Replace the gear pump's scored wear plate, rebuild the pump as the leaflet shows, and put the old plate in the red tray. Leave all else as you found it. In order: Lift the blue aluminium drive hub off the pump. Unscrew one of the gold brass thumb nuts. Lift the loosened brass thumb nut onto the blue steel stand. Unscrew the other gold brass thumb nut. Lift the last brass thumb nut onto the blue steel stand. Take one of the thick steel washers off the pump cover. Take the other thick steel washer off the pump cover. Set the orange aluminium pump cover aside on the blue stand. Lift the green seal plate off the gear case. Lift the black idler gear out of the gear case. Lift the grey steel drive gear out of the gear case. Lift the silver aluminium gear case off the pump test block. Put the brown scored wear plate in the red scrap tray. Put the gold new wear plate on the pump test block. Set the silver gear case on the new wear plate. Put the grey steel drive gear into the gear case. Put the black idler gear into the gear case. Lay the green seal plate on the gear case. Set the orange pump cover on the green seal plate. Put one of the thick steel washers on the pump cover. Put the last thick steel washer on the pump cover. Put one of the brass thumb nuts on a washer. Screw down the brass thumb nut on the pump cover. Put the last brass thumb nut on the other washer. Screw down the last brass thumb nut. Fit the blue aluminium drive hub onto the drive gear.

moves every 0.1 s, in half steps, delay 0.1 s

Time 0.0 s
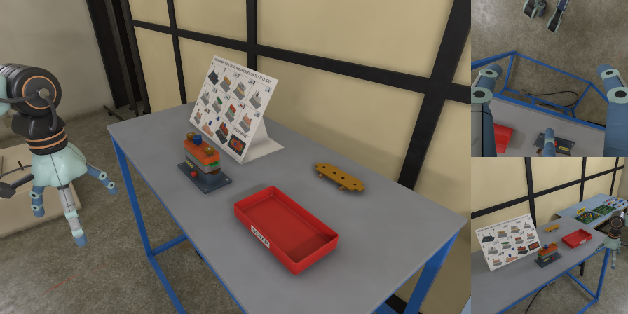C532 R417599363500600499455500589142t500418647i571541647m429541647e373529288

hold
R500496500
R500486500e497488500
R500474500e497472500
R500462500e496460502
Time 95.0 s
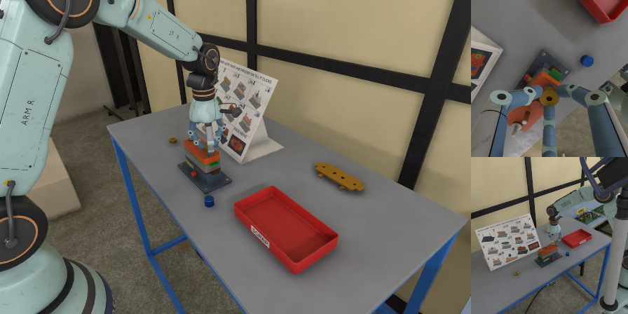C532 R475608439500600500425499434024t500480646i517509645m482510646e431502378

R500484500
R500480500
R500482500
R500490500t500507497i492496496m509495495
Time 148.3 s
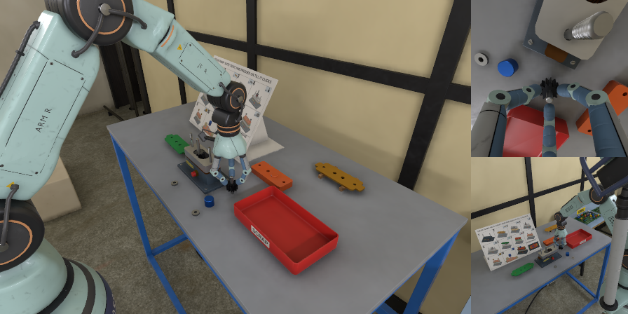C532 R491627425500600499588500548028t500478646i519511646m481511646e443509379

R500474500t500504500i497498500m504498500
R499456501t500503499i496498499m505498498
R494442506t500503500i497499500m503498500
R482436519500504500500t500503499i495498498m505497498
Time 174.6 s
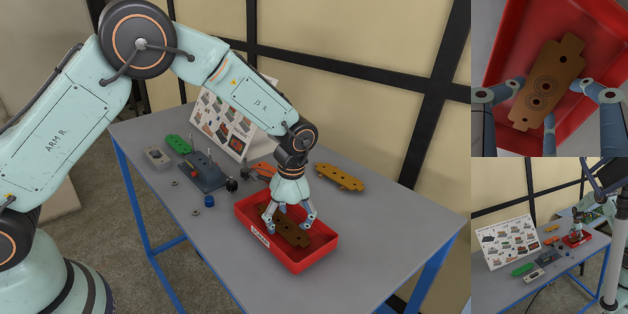C532 R525636389498600500584502555068t500453647i534520647m466520646e463518365

R500506500t500503500i500498500m500498500
Rt500499500i501501500m499501500
Rt500497500i503502500m497502500
Rt500496500i505502500m495503500
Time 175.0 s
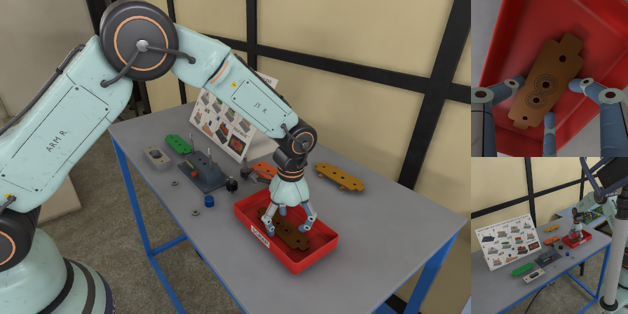C532 R525637389498600500584502555070t500452647i535521646m465521646e463519365

hold
Rt500501500
Ri503501500m497502501
Ri502501500m497501501
hold
Rm497501501
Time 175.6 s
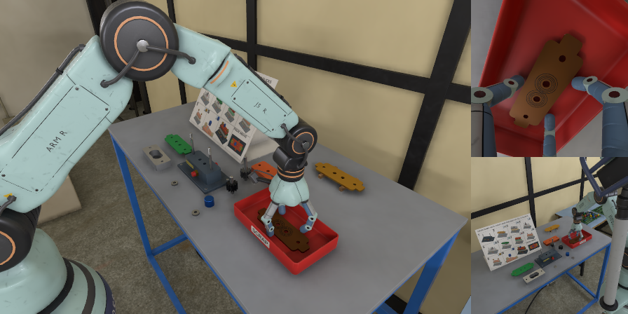C532 R525637389498600500584502555077t500451647i539523646m462523646e463519365

Ri499500500m497502501
hold
R500500500m496502501
R500490500
R500478500
R500456500i503502500m498501500
R499440501t500495499i508504500m495503499
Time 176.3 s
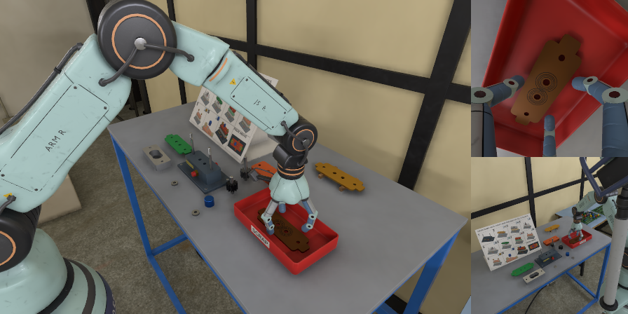C532 R525635389498600500584502555079t500451647i539523646m458524647e462517365

R494436506t500487499i514508500m488507499
R485440513t500488500
R464450532500500500500
R442462549
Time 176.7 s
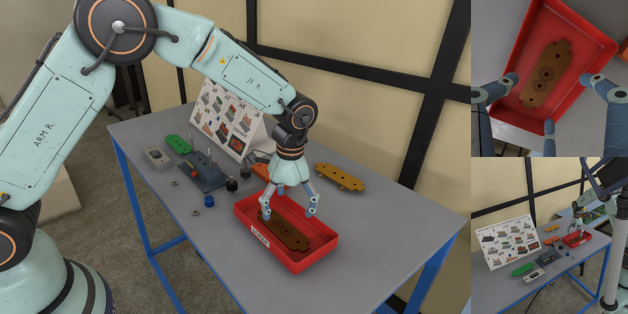C532 R522620391498600500584502555104t500439647i552530647m448530646e454510364

R429468559500498500500m499500500
R426472562i501500500
R432474559500500500500
R440478551500500500500
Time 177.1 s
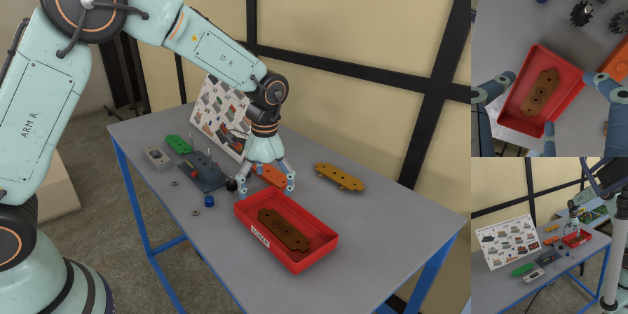C532 R507614404499600500583501556107t500438647i553531646m446531646e444504367

R457484536
R475490523
R489496512
hold
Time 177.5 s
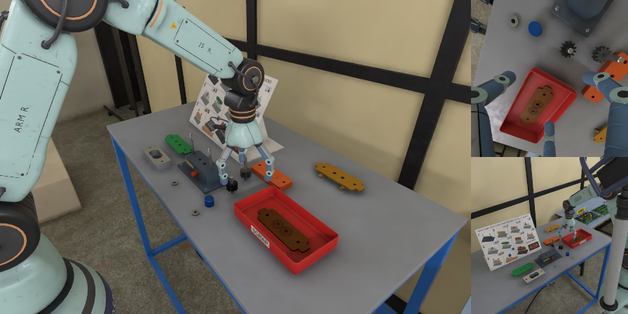C532 R499610411499600500583501556108t500438647i553531646m446531646e440502368

hold
hold
hold
B500497500
B501494500
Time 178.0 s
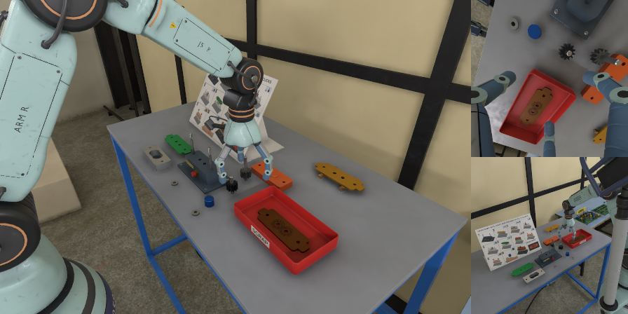C532 R499611411499600500583501556108t500438647i553531646m446531646e440502367

B502492500
B503489500
B503486500
B504484500
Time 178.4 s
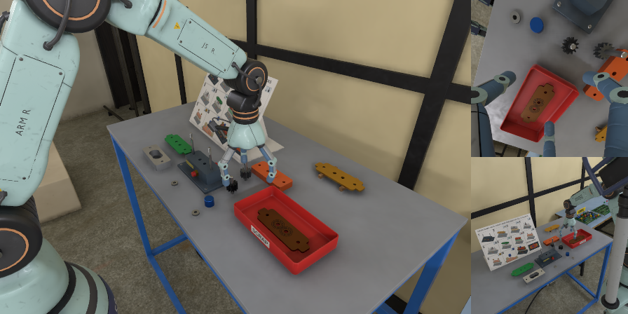C532 R502611408499600500583501556108t500438647i553531646m446531646e442502365

B504481500
B505479500
B505476500
B506474500
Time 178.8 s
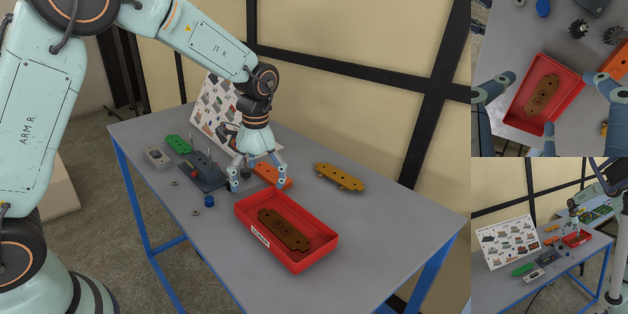C532 R508611400499600500583501556108t500438647i553531646m446531646e449502357

B507472500
B507470500
B507468500
B508466500
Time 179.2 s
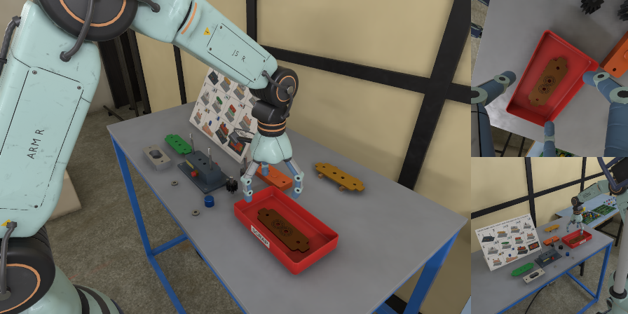C532 R517611390499600500583501556108t500438647i553531646m446531646e457502347

B508465500
B508464500
B509463500
B509462500
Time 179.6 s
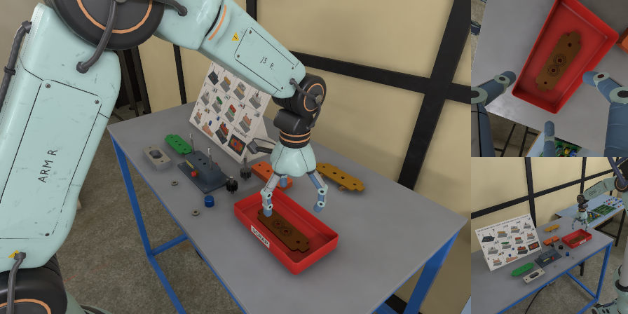C532 R526611379499600500583501556108t500438647i553531646m446531646e465502337

B509461500
B509460500
B509460501
B509460501
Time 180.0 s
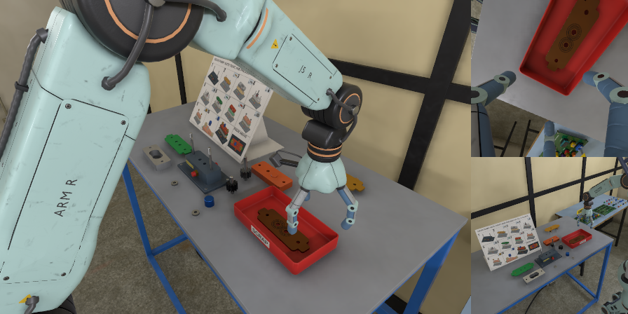C532 R538611364499600500583501556108t500438647i553531646m446531646e479502321

B510460500
B510461500
B509461500
B509461500
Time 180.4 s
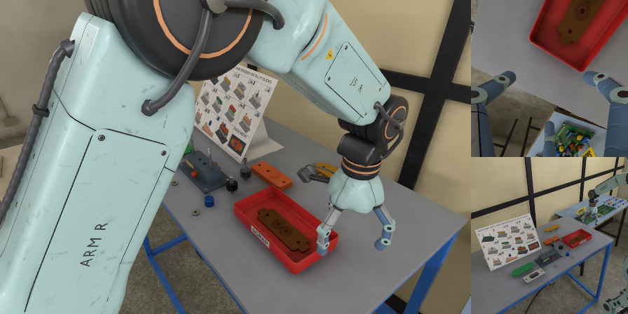C532 R550611351499600500583501556108t500438647i553531646m446531646e490502307

B508462500
B508463500
B508464500
B508466500
